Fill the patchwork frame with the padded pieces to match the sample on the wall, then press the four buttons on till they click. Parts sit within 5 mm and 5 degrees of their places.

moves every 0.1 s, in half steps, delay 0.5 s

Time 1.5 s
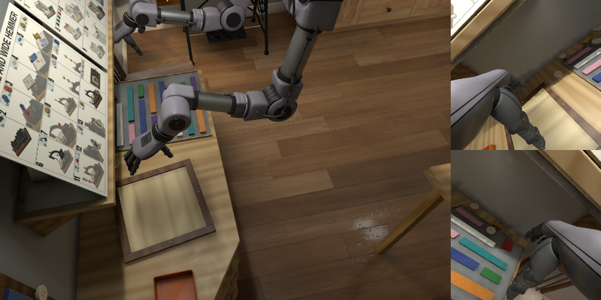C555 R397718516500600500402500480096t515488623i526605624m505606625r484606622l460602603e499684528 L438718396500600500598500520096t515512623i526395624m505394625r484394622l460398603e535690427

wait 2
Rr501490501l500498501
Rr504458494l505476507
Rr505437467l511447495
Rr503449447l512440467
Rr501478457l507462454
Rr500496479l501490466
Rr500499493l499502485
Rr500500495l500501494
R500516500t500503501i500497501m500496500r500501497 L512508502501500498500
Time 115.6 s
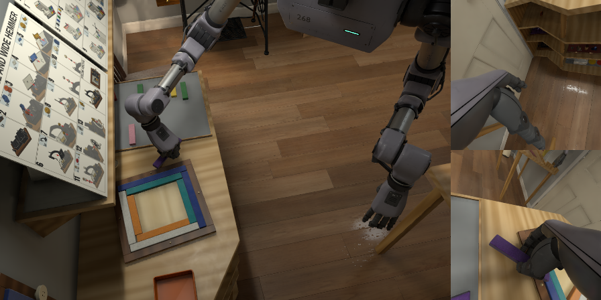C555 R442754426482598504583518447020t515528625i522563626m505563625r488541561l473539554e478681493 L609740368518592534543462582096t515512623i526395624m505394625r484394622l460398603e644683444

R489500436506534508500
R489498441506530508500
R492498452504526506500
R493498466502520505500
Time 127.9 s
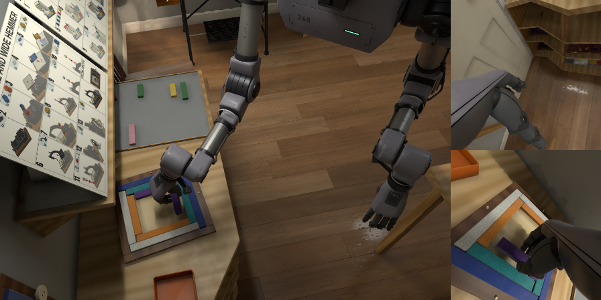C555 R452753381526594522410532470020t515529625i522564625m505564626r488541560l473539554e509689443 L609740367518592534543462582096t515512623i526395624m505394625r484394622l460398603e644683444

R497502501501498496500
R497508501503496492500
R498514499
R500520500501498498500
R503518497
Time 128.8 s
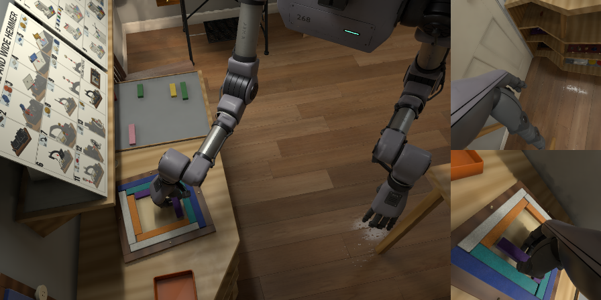C555 R452756379529593524412535468020t515529625i522564625m505564626r488541560l473539554e507688441 L609740368518592534543462582096t515512623i526395624m505394625r484394622l460398603e644683444

R499508502487500495500
R501508504487500495500
R501506504489502496500t501506499i500498500m500497499
R499504502492502497500t500502500i500499500m500499500
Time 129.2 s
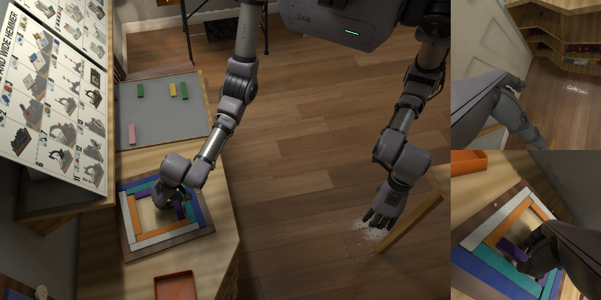C555 R453759379529593524413536466020t515529625i522564625m505564626r488541560l473539554e507687440 L609740368518592534543462582096t515512623i526395624m505394625r484394622l460398603e644683444

Rt500499500i500501500m500501500
R500500500
Rt500499500i500501500m500501500
Ri500501500m500501500
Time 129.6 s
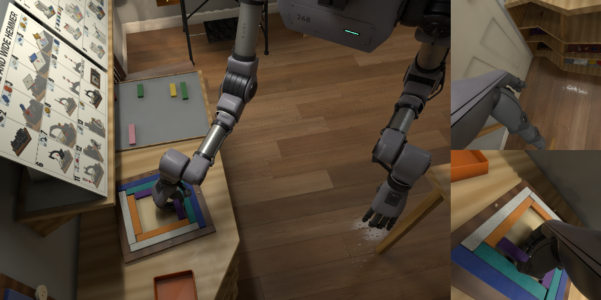C555 R453761379531593517414536463020t515529625i522564625m505564626r488541560l473539554e507689444 L609740368518592534543461582096t515512623i526395624m505394625r484394622l460398603e644683444

Rt500497500i500503500m500503500
Rt500495500i501505500m500506500r500500502l500500502
Rt500496500i500504500r500499504l500499503
Rt500499499m500503499r500499504l500499504
Rr500499503
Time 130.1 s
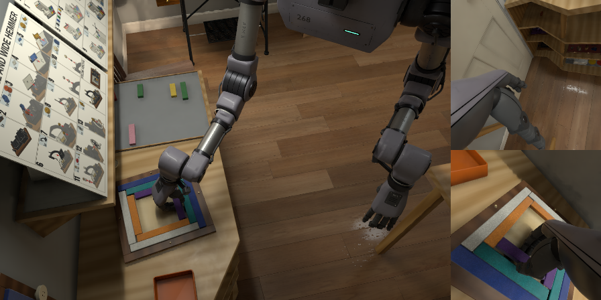C555 R453761379533594514414535463023t515527625i522566626m505565626r488541560l473539554e506689445 L609740368518592534543462582096t515512623i526395624m505394625r484394622l460398603e644683444

Rr500500502l500500502
R502500501
R513498505i500502500r500500501l500500501
R522496510m500499500
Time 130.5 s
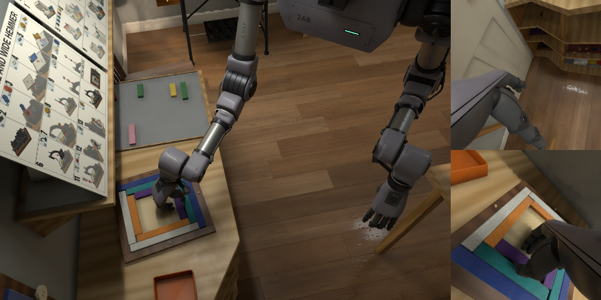C555 R453761379533594514414535463032t515523625i522569625m505570626r489541562l473538556e506689445 L609740368518592534543462582096t515512623i526395624m505394625r484394622l460398603e644683444

R518498509i500501500
R508498503i500499500
R494500498
R483500494i500497500
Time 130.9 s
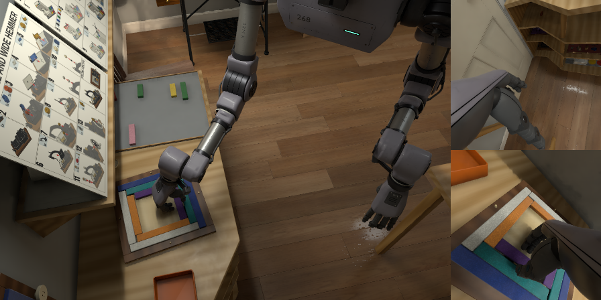C555 R454761379533594514414535463032t515523624i523571625m505571625r489540565l473538559e507690446 L609740367518592534543462582096t515512623i526395624m505394625r484394622l460398603e644683444

R481488493
R487476495
R496484499
hold
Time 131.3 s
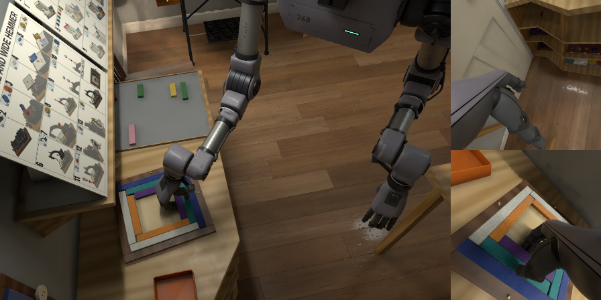C555 R456760380532594514414535463034t515523624i523573626m505572625r489540566l473538559e509690447 L609740367518592534543462582096t515512623i526395624m505394625r484394622l460398603e644683444

hold
R486490514499500502500
R470482532499502504500i500501500
R449486552498504506500
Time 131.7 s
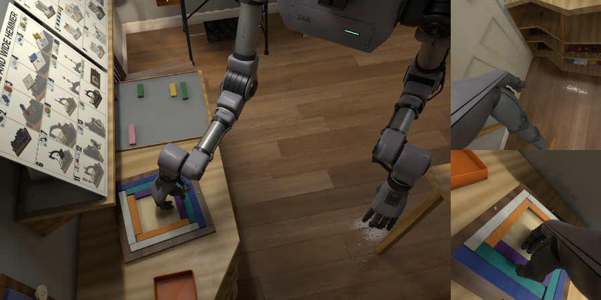C555 R453757379532594514414535463031t515523624i523570626m505570625r489540566l473538559e507690446 L609740368518592534543462582096t515512623i526395624m505394625r484394622l460398603e644683444

R438492565497504508500
R430496571497506509500
R432500571497506509500
R432500571497504509500
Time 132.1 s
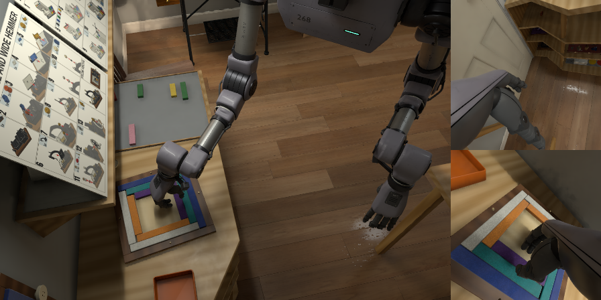C555 R451756381532594513414534463031t515523624i523570626m505570625r489540566l473538559e506690447 L609740367518592534543462582096t515512623i526395624m505394625r484394622l460398603e644683444

R432500571497504509500
R432498571497506509500
R433498569497506509500
R432500571497506509500
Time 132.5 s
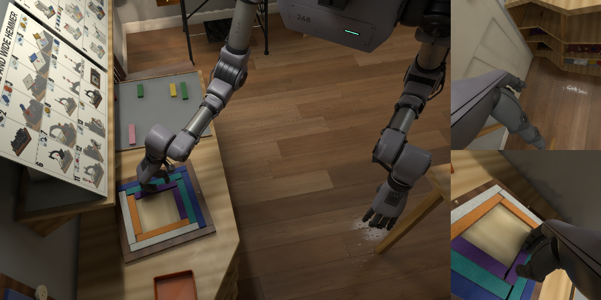C555 R437754395527596510410528466032t515523624i523571626m505570625r489540566l473538559e499691459 L609740368518592534543462582096t515512623i526395624m505394625r484394622l460398603e644683444

R432500571497506509500
R431500573497506509500
R435500570499504510500
R435500570499504510500
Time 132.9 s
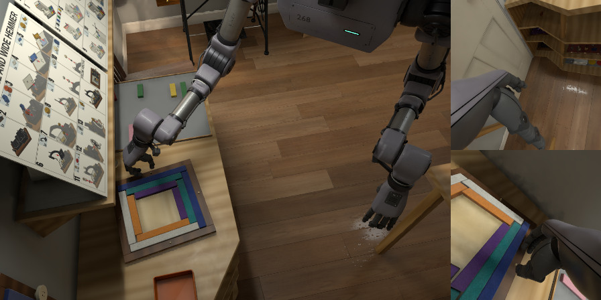C555 R421754411520598507408521468032t515523624i523571626m505570625r489540566l473538559e490689474 L609740368518592534543462582096t515512623i526395624m505394625r484394622l460398603e644683444

R433500569496506511500
R431500573496506511500
R435500570499506510500
R439500563499506508500
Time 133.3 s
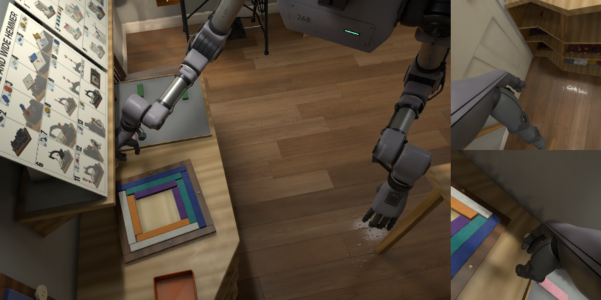C555 R404754428513599504405513472032t515523624i523571626m505570625r489540566l473538559e479683489 L609740368518592534543462582096t515512623i526395624m505394625r484394622l460398603e644683444

R447502553499504508500
R462504542499502508500
R475504529498502506500
R486504516
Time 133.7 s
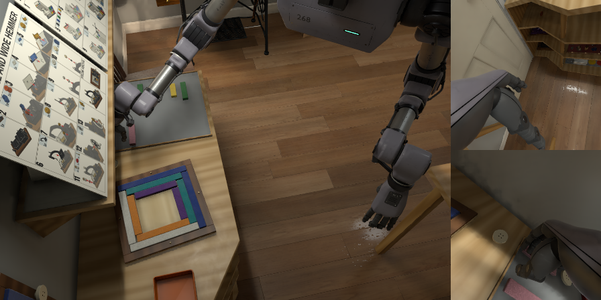C555 R391754442506600501403506475032t515523624i523571626m505570625r489540566l473538559e473678495 L609740368518592534543462582096t515512623i526395624m505394625r484394622l460398603e644683444

R491502507
hold
hold
hold
